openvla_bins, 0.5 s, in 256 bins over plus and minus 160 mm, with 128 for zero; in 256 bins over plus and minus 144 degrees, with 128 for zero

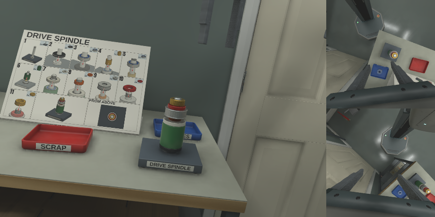R 478 -192 684, -13 96 26, -80 5 -60, 128. L 132 -166 622, -13 96 26, -87 1 -50, 76. Base. Camera 1173, 13 -96 -26

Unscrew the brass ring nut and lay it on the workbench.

127 128 127 128 128 128 255 74 184 115 125 153 135 109 128 128 128
